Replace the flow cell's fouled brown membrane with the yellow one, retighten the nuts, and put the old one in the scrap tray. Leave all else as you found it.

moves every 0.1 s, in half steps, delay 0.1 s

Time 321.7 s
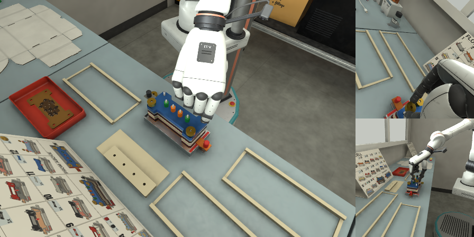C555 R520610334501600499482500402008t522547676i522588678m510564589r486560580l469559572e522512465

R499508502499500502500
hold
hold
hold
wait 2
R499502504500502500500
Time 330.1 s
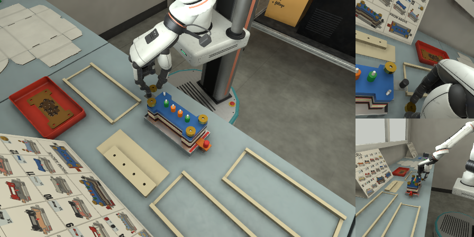C555 R483626372500600500405500468008t521546677i522587678m510564589r486560580l469559572e521510476

R520408472
R527424464
R535456449
R538488444
R528516460
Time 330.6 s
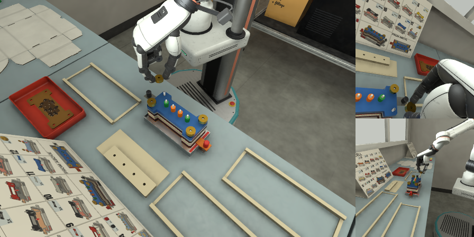C555 R491608361499600500405499468008t521546677i522587678m510564589r486560580l469559572e522510477

R512526485
R502516499
R499504502
hold
hold
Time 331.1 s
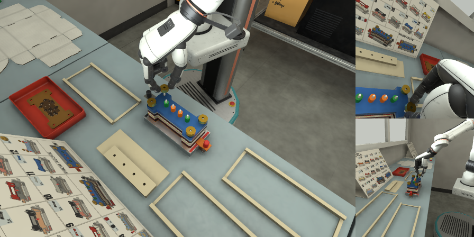C555 R494612358500600500405500468008t521546677i522587678m510564589r486560580l469559572e523511470

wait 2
R499500502t503513496i501488497r499501499
R499502502
R499506504
R499508504
R498508501
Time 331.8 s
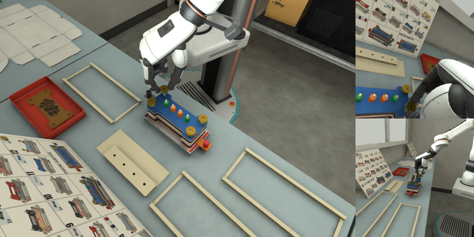C555 R494613358500600500405500467008t523547676i522588679m510564589r485561579l469559572e522511470

R498506501t500511497i502486496
R499506502
R499508502
R500508500
hold
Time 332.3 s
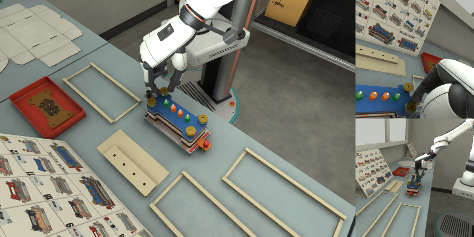C555 R493616358500600500405500467008t522547676i522588678m510564589r485561579l469559572e522511469

R499498502
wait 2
Rt501506498i501494498
Rt501500500i500499500
Rt500499500i500501500
Rt500499500i500502500
Rt500498500i500502500
Rt500498500i499503500
Rt500492500i500507500m500497504r500498505l501498505
Rt500487500i500512500m500499505
